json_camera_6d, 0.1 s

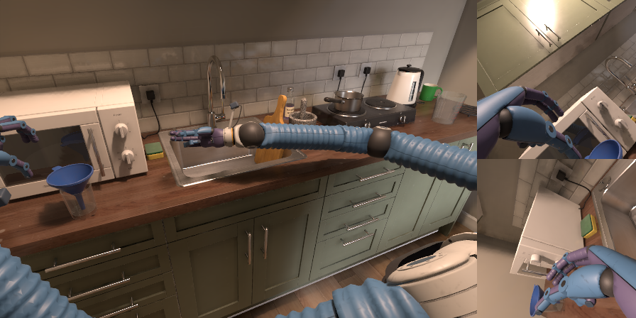R -190 -74 836, -82 7 -56, -56 2 83, 36, tips 15 16 145, 24 67 142, 7 67 142, -9 31 70. L -449 -6 572, -3 16 99, 6 98 -16, 61, tips 14 -3 143, 23 -79 142, 6 -79 142, -9 -31 70. Camera 711, -1 -87 -49
{"right": {"position": [-0.190, -0.074, 0.836], "rotation": [-0.072, -0.997, -0.025, -0.564, 0.020, 0.825], "gripper": 0.036, "thumb": [0.015, 0.016, 0.145], "index": [0.024, 0.067, 0.142], "middle": [0.007, 0.067, 0.142], "ring": [-0.009, 0.031, 0.070]}, "left": {"position": [-0.449, -0.006, 0.572], "rotation": [0.998, -0.058, 0.036, 0.063, 0.985, -0.161], "gripper": 0.061, "thumb": [0.014, -0.003, 0.143], "index": [0.023, -0.079, 0.142], "middle": [0.006, -0.079, 0.142], "ring": [-0.009, -0.031, 0.070]}}

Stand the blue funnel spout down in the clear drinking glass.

{"done": true}
